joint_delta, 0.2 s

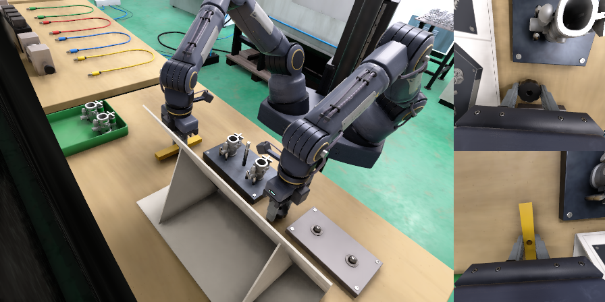R joints 16 41 16 78 -34 65 29, 552 -292 866, -1 0 -100, 31 95 0, 22. L joints -30 59 -22 63 -1 66 88, 585 41 867, -1 0 -100, -94 33 1, 44. Torso joints 455. Base. Camera 1045 99 1425, -67 -32 -67, -52 85 11

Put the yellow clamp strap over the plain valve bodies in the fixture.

R489471506480515547488478 L496490499493499517500490 B500500500
